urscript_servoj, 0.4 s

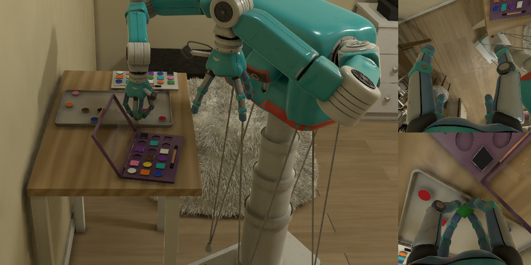R joints 53 68 -69 121 72 -78 106, 366 -288 42, 0 0 -100, 75 -66 0, 23, tips 0 -18 123, 18 0 123, 0 18 123, -18 0 123. L joints 86 59 -46 101 -76 115 -26, 432 243 359, 0 0 -100, 0 -100 0, 126, tips 0 73 123, 73 0 123, 0 -73 123, -73 0 123. Torso joints 455. Base. Camera 1069 1075 911, -49 -70 -52, -84 54 6
servoj([0.9284, 1.1799, -1.2033, 2.1098, 1.2627, -1.3648, 1.8580]) # right
rq_move(209) # right
set_thumb([0.000, -0.018, 0.123]) # right
set_index([0.018, 0.000, 0.123]) # right
set_middle([0.000, 0.018, 0.123]) # right
set_ring([-0.018, 0.000, 0.123]) # right
servoj([1.4988, 1.0358, -0.8053, 1.7548, -1.3320, 2.0114, -0.4541]) # left
rq_move(0) # left
set_thumb([0.000, 0.073, 0.123]) # left
set_index([0.073, 0.000, 0.123]) # left
set_middle([0.000, -0.073, 0.123]) # left
set_ring([-0.073, 0.000, 0.123]) # left
set_torso([0.455])
set_base([0.000, 0.000, 0.0000])

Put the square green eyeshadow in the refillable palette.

servoj([0.9860, 0.9078, -1.2429, 2.1611, 1.1770, -1.5041, 2.1052]) # right
rq_move(238) # right
set_thumb([0.000, -0.015, 0.122]) # right
set_index([0.013, 0.000, 0.122]) # right
set_middle([0.000, 0.014, 0.122]) # right
set_ring([-0.014, 0.000, 0.122]) # right
set_base([0.000, 0.000, -0.0005])
